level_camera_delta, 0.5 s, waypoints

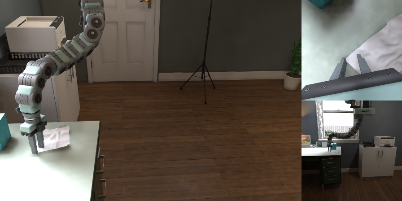R -485 800 975, -1 100 -6, 28 6 96, 35. Base. Camera 1565, 1 49 87, 100 -2 0

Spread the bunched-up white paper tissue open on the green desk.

R501504501507500499500 B500500500
